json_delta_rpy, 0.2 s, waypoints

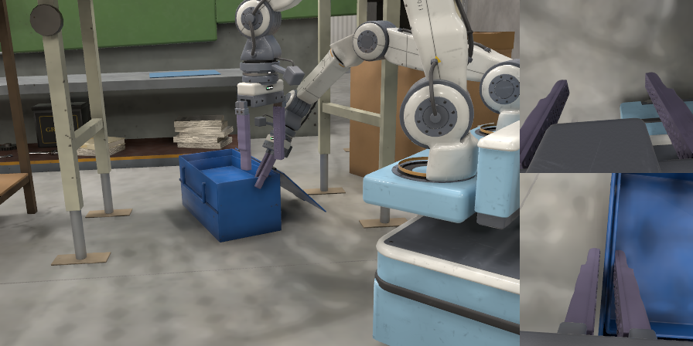R 880 -45 154, 18 51 -84, 91 -41 -5, 13. L 551 300 343, 0 0 -100, 0 -100 0, 80. Camera -80 1011 580, 64 -72 -27, -75 -66 -3

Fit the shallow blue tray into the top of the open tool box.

{"right": {"position": {"x": -7.0, "y": 3.1, "z": -16.0}, "rotation": {"roll": -1.7, "pitch": -2.7, "yaw": 0.5}, "grip": 0.14}, "left": {"position": {"x": 0.1, "y": 0.1, "z": 0.1}}}
